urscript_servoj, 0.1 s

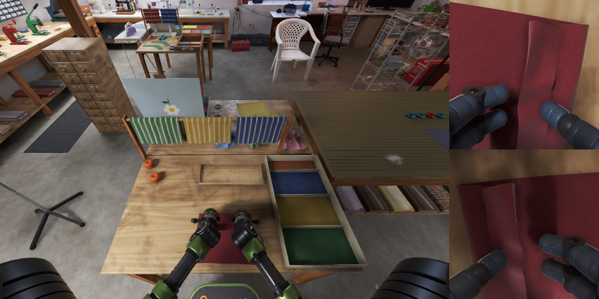R joints -32 -15 100 -38 -44 -129, 428 -75 31, 21 0 -98, -98 0 -21, 27, tips 0 -23 145, 12 21 146, -12 21 147. L joints -34 -14 98 -38 -45 -129, 433 62 31, 20 0 -98, 98 0 20, 27, tips 0 23 145, 12 -21 146, -12 -22 146. Torso joints 736. Base. Head 0 48. Camera 110 0 941, 67 0 -74, 0 -100 0
servoj([-0.5646, -0.2666, 1.7393, -0.6601, -0.7683, -2.2594]) # right
rq_move(200) # right
set_thumb([0.000, -0.023, 0.145]) # right
set_index([0.012, 0.021, 0.146]) # right
set_middle([-0.012, 0.021, 0.147]) # right
servoj([-0.5891, -0.2373, 1.7158, -0.6653, -0.7850, -2.2456]) # left
rq_move(201) # left
set_thumb([0.000, 0.023, 0.145]) # left
set_index([0.012, -0.021, 0.146]) # left
set_middle([-0.012, -0.022, 0.146]) # left
set_torso([0.736])
set_base([0.000, 0.000, 0.0000])
set_head([-0.0014, 0.8366])

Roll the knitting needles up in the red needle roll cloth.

servoj([-0.5840, -0.2888, 1.7590, -0.6639, -0.7838, -2.2437]) # right
rq_move(197) # right
set_thumb([0.000, -0.024, 0.145]) # right
set_index([0.012, 0.023, 0.146]) # right
set_middle([-0.012, 0.022, 0.147]) # right
servoj([-0.6092, -0.2587, 1.7355, -0.6698, -0.8015, -2.2306]) # left
rq_move(197) # left
set_index([0.012, -0.022, 0.146]) # left
set_base([0.000, 0.000, 0.0001])
set_head([-0.0044, 0.8369])
